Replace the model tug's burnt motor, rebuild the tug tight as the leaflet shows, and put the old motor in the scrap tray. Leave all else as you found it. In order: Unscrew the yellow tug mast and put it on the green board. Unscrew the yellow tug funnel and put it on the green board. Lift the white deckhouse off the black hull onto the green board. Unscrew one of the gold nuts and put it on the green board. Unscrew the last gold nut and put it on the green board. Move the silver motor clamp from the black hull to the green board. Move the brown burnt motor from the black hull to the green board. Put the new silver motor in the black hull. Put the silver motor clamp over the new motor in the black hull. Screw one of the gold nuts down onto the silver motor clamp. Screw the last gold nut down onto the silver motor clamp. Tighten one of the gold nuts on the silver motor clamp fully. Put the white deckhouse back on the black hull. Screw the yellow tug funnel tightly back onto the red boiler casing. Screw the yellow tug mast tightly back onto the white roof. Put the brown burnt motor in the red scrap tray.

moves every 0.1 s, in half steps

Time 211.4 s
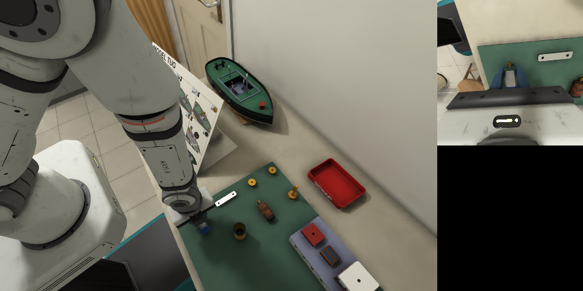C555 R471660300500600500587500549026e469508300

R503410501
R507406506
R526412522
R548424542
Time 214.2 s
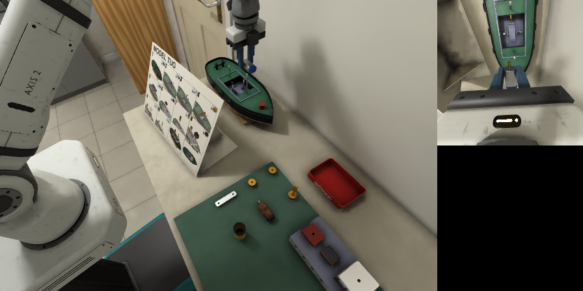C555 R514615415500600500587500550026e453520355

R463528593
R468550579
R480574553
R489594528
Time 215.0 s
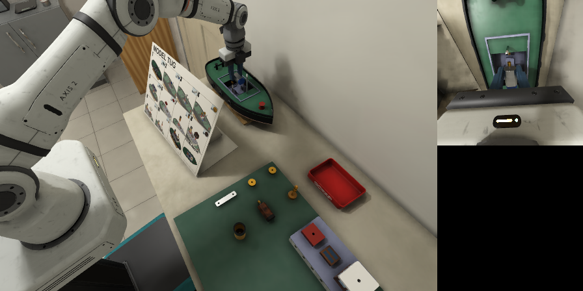C555 R507644433499600500587500550026e454543369

R500528500
hold
hold
R499498498
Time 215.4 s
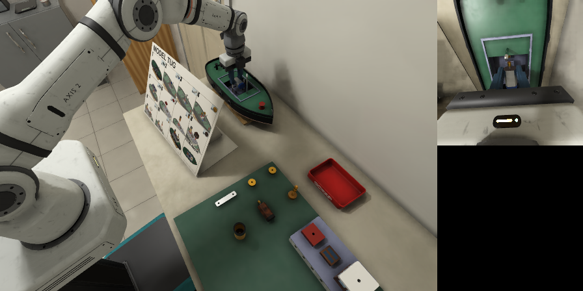C555 R507648433500600500587500550026e455545370

hold
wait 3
R499504498
R497508499
R497510499
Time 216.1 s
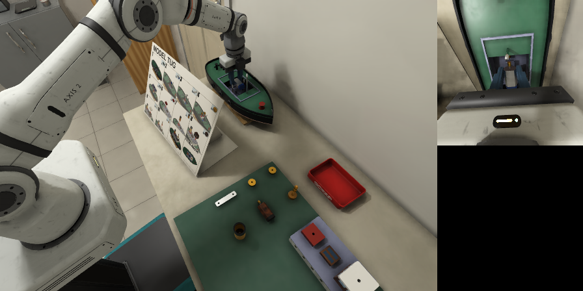C555 R507649433500600500587500550026e455546370

R498510501
R500510500
R500510500
R500508500
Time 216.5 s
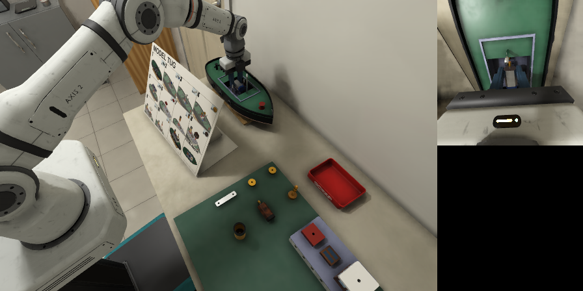C555 R507652433500600500587500550026e455547370

R500508500
R500510500
R499510498
R499508498
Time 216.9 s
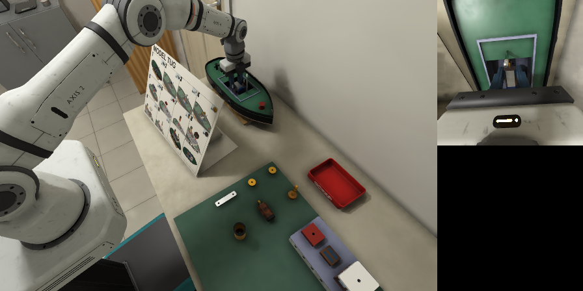C555 R507654433500600500587500550026e455549370

R500506500
R500504500
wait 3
R500502500
hold
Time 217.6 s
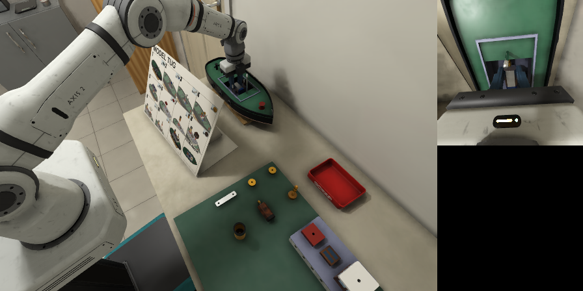C555 R507655433500600500587500550026e455550371

R500498500
hold
hold
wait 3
R500500500500500500514
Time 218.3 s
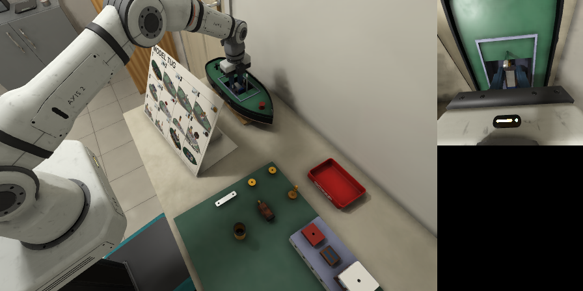C555 R507655433500600500587500550026e455549370

R500500500500500500511
hold
hold
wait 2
R499484498
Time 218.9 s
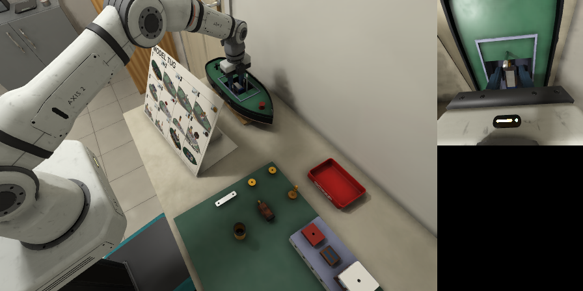C555 R507655433500600500587500550037e455550371

R499466498
R499440498
R500426496
R511424483500494500500
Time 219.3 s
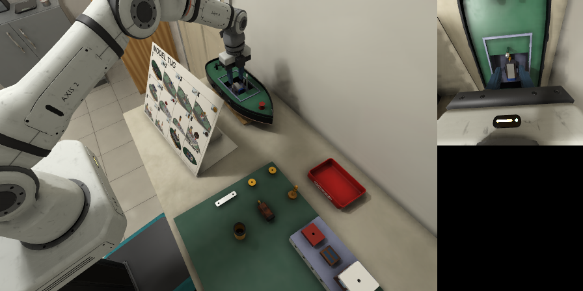C555 R507646433500600500587500550037e454542369

R524438461500486500493
R542458437500478500500
R556474417500472500500
R561486408500468500500
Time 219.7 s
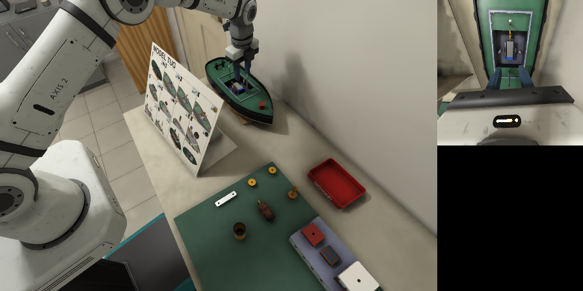C555 R514635421500600501578500562037e457533361

R562492404500468500500
R560496404500466500500
R557496403500466500500
R551496399499464498500
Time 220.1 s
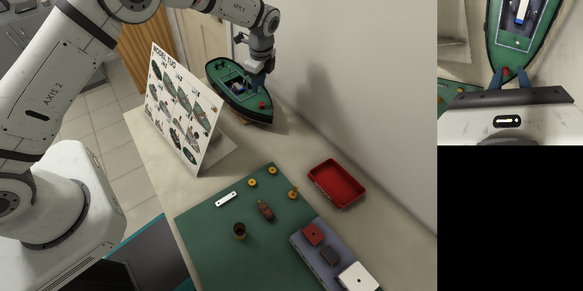C555 R527633401500600501561499579030e463528351

R544496396499462498500
R532494394498460501500
R522496391498460501500
R508494388500458500500
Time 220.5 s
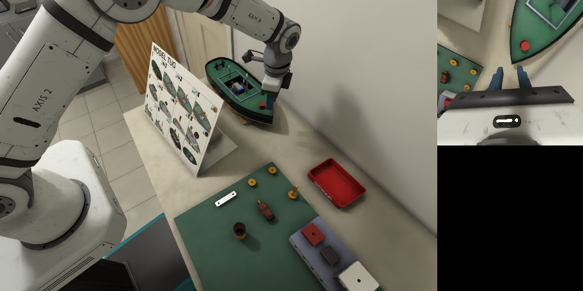C555 R534633379500600500537500593030e467522339

R495494386500458500500
R479494390499458498500
R466496395499458498500
R451496399500460500500
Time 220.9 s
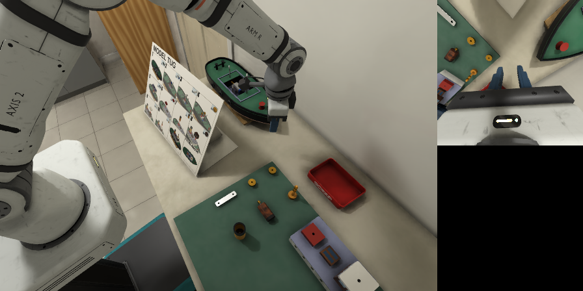C555 R531632359500600501511499599030e465512327

R438494406498462501500
R428496414498464501500
R422496419498464501500
R418500420500466500500
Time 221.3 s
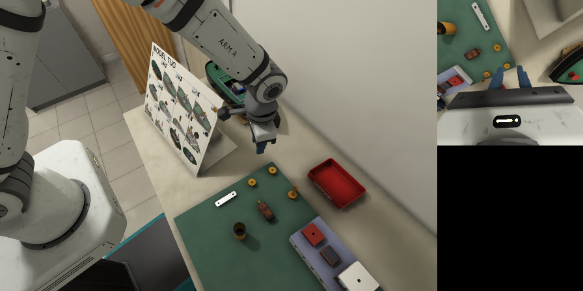C555 R516631339500600501481499598030e458501318

R417506423500468500500
R418518426498468501500
R423530429498468501500
R436552439498474501500
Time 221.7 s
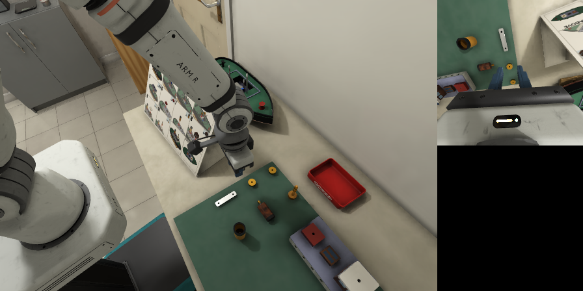C555 R499634323500600501458500591030e453495311

R449572451500480500500
R470588471500488500500
R487590488
R497572499
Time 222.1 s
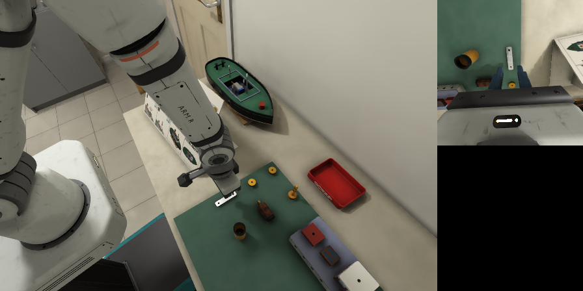C555 R491651316500600501450500586030e463503310

R500548500
R500522500500500500500
hold
hold
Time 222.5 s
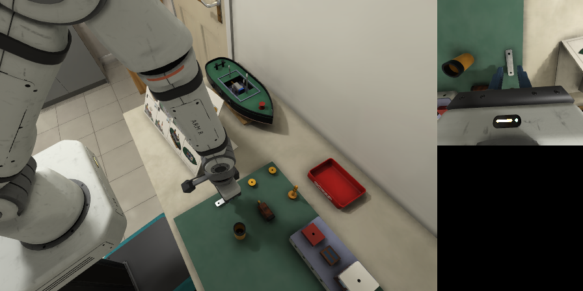C555 R491657316500600501450500586030e467508311

hold
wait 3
R500512500
R500526500
R500538500
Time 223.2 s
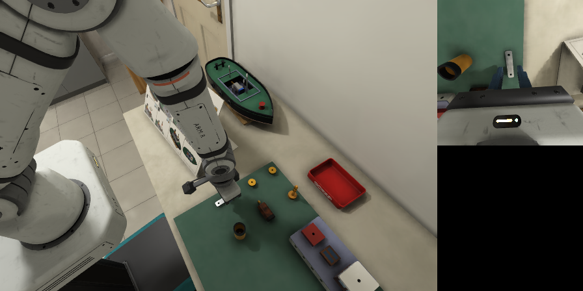C555 R491660316500600501450500586030e469510312

R500542500
R500536500
R499524498
R500512500
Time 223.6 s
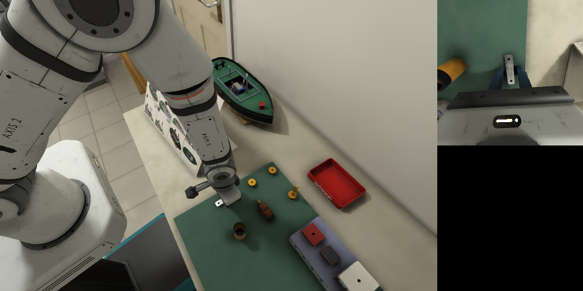C555 R491667316500600501450500586030e474516313

hold
R500500500
R499498498500500500479
hold
hold
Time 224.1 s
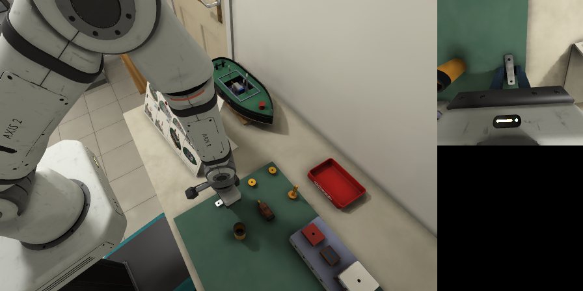C555 R491667316500600501450500586022e474517313

hold
hold
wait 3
R501486502
R504474505
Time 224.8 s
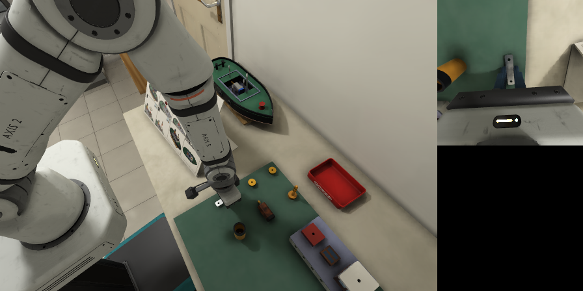C555 R491667316500600501450500586015e474516313

R519466516
R538468533
R563466553
R576466565
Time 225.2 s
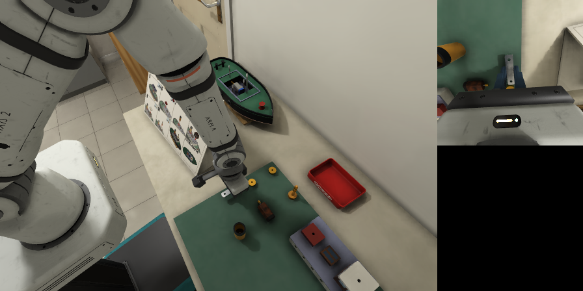C555 R499660323500600500450500586015e470512315

R581464572
R583464571500500500500
R582464574
R580464574
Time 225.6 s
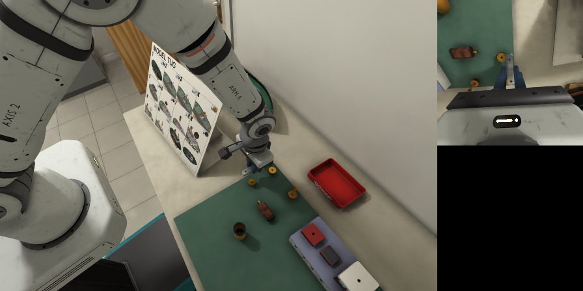C555 R516653337500600500450500586015e470514321

R573462579499500498500
R566460584
R558458589
R549456595
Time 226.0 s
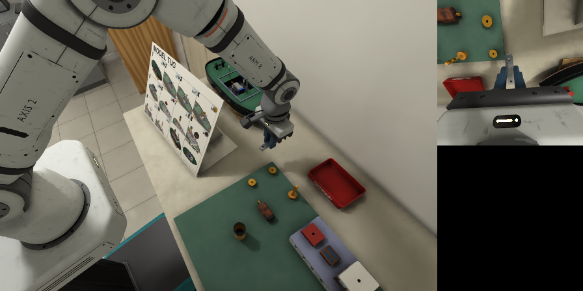C555 R530644354500600499450501586015e470519329

R535456598
R522454601
R506456605
R493456605
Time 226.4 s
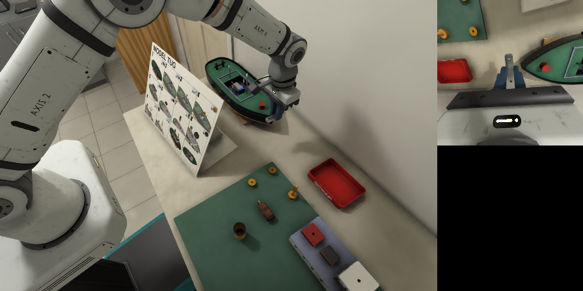C555 R536636372500600499450501587015e469523338

R477458603500500500500
R466458601
R454460597
R446464594500500500500
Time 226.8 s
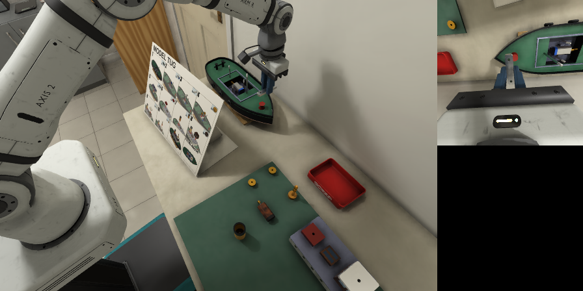C555 R530627396500600499450501587015e463524347

R441466593
R440472594
R438484595500500500500
R439500592
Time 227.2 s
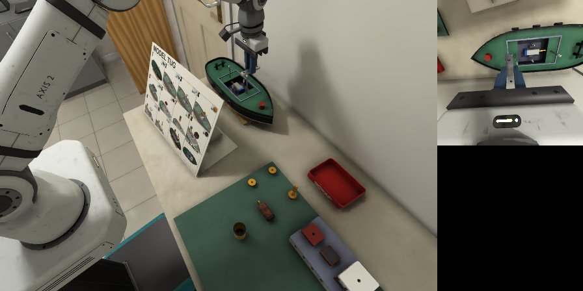C555 R518621416501600499450502587015e456525356

R448524578
R461548560500500500500
R479574534
R491586516
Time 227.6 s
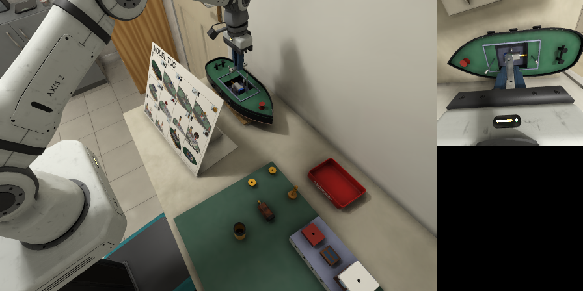C555 R509630429501600498450502587015e453534365

R499574503
R500548500
R500522500
hold
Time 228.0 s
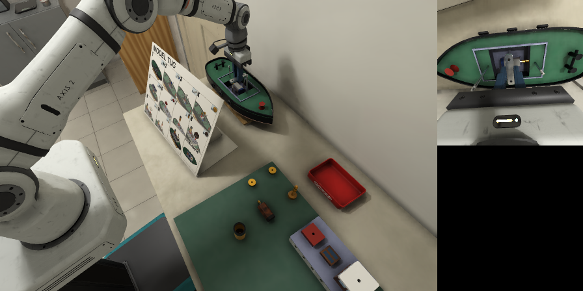C555 R509642429501600498450502587015e455540367

R500500500500500500490
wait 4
R499500498
R499504498
R500508500
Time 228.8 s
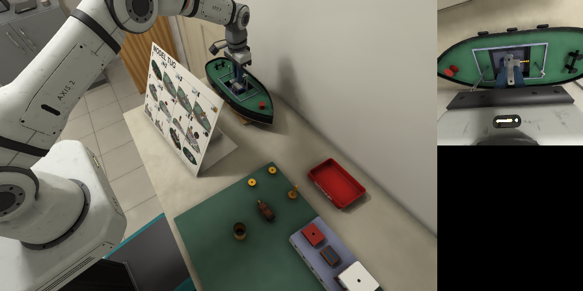C555 R509642429501600498450502587015e455540367

R500512500
R500510500
R500510500
R500508500
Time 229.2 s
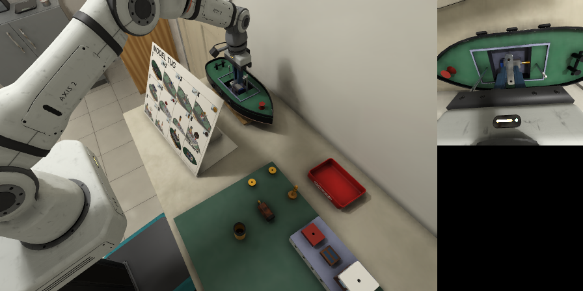C555 R509645429501600498450502587015e455542368

R498510501
R499510498
R499510498
R500510500
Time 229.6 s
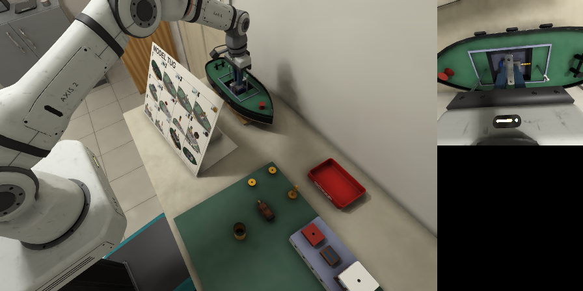C555 R509647429501600498450502587015e455543368

R500512500
R500510500
R500510500
R500508500
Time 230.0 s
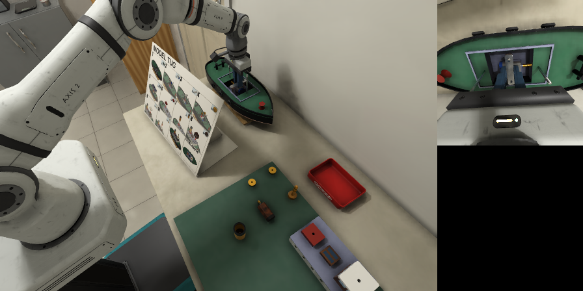C555 R509649429501600498450502587015e456544368

R500510500
R500506500
hold
hold
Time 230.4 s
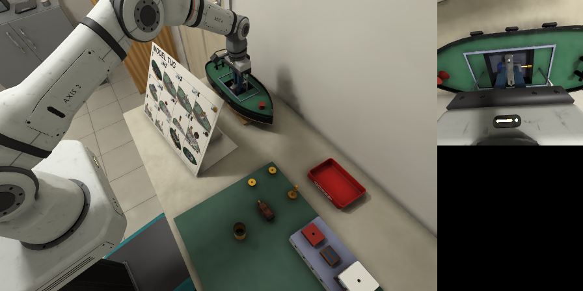C555 R509650429501600499450502587015e456545368

R499502498
R499504498
R499506498
R500500500
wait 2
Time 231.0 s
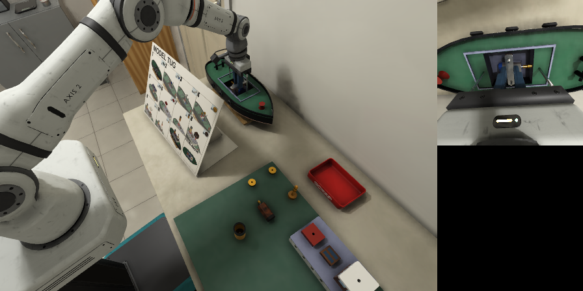C555 R509650429501600498450502587015e456545368

hold
hold
hold
R499500498500500500515
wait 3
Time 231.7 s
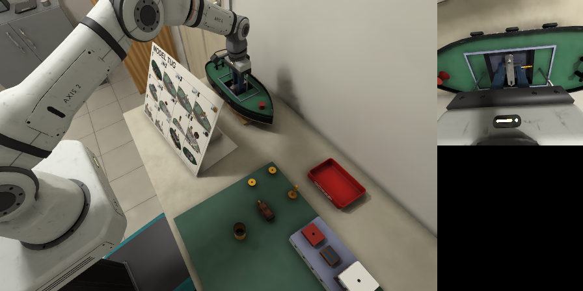C555 R509650429501600498450502587029e456545368

hold
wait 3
R500484500
R500464500
R500434500
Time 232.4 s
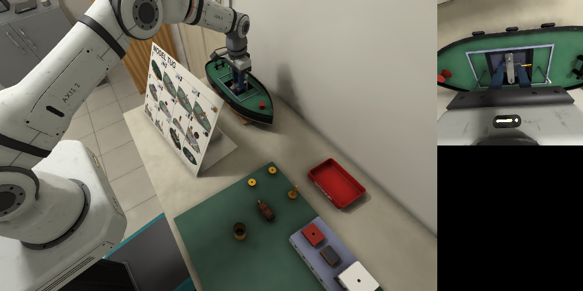C555 R509647429501600498450502587030e455543368

R499414498
R502402493500498500500
R504404483500496500500
R513424461500490500500
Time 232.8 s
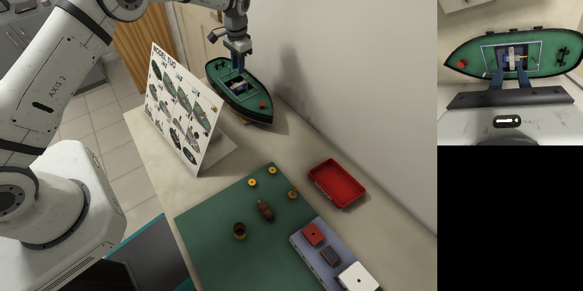C555 R509629428501600499449502586030e453532364

R522450434500484500510
R532482411498478501500
R536502398499474503500
R536514394501472502500
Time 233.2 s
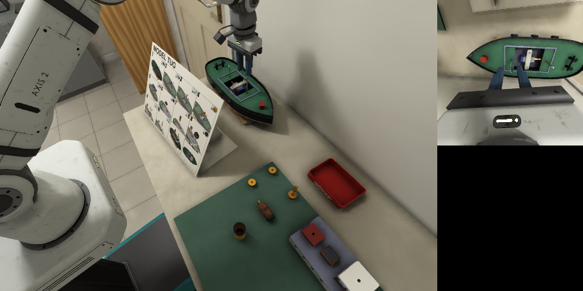C555 R515623411501600499437502578030e455522354

R534518393500472500500
R527520391500472500500
R521522391500472500500
R516522391500472500500
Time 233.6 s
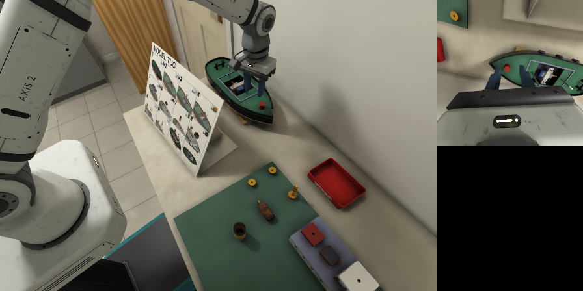C555 R521627389501600500422501563040e459515343

R509522389500472500500
R503522390500472500500
R496522388500472500500
R489520388500472500500
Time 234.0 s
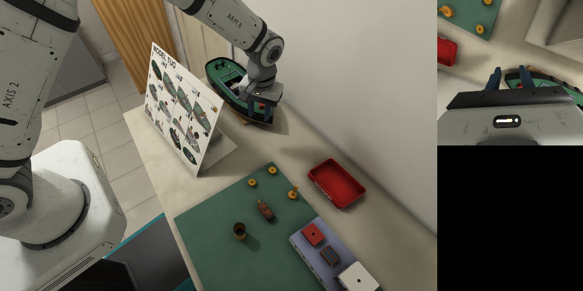C555 R521632366501600500411500546040e461510332

R483522389498472501500
R478524393498474501500
R477530395500474500500
R477542402500474500500
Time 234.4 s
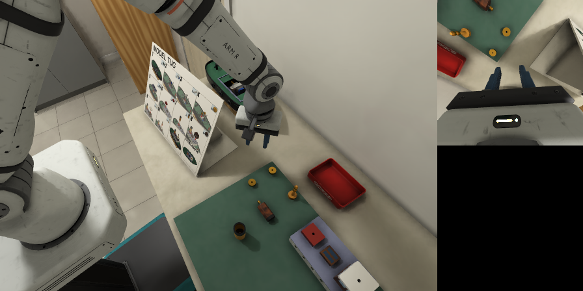C555 R517637344500600500404500528040e462506322

R478558410500478500500
R483576434498484501500
R491584459498490501500
R495572482
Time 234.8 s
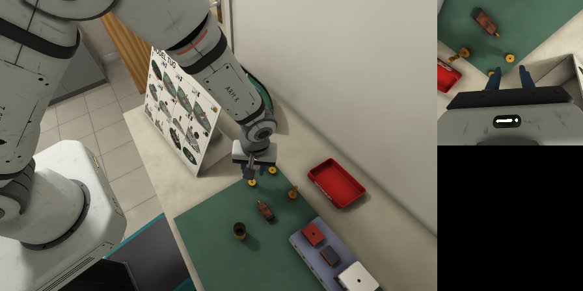C555 R513651329500600500401500516040e469512317

R498548494
R500522500
R500506500
hold
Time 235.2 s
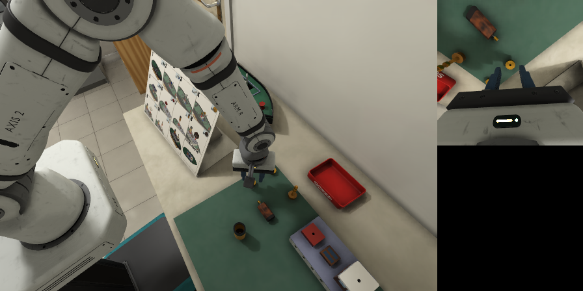C555 R513658329500600500401500515040e472516318

hold
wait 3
R498510501
R497522499
R500534500
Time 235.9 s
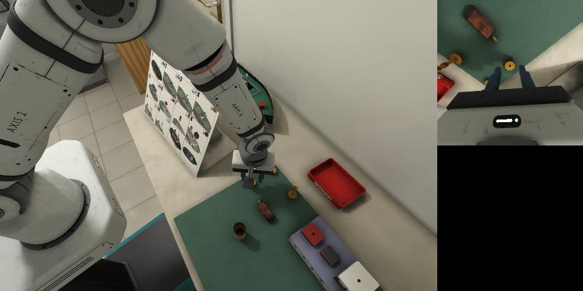C555 R513659329500600500401500515040e473517318

R500536500
R500532500
R500522500
hold
